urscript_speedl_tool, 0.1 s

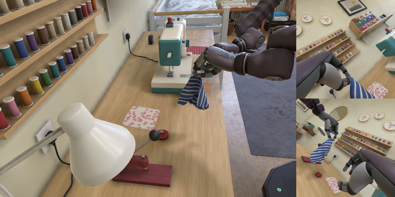R 232 469 907, -64 71 -29, -65 -70 -29, 15, tips 15 19 139, 15 65 141, 7 35 80, -9 32 70, -22 31 63. L 136 377 718, -57 71 41, 58 71 -41, 0, tips 13 -36 140, 15 -46 142, 7 -37 65, -9 -36 58, -23 -35 52. Camera 674, -5 55 84, 100 8 0

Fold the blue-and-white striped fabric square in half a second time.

speedl(in_tool([0.000, 0.000, 0.000, 0.00, 0.00, 0.00]), a=5) # right
rq_move(220) # right
set_thumb([0.000, 0.000, 0.000]) # right
set_index([0.000, 0.000, 0.000]) # right
set_middle([0.000, 0.000, 0.000]) # right
set_ring([0.000, 0.000, 0.000]) # right
set_little([0.000, 0.000, 0.000]) # right
speedl(in_tool([0.000, 0.000, 0.000, 0.00, 0.00, 0.00]), a=5) # left
rq_move(255) # left
set_thumb([0.000, 0.000, 0.000]) # left
set_index([0.000, 0.000, 0.000]) # left
set_middle([0.000, 0.000, 0.000]) # left
set_ring([0.000, 0.000, 0.000]) # left
set_little([0.000, 0.000, 0.000]) # left
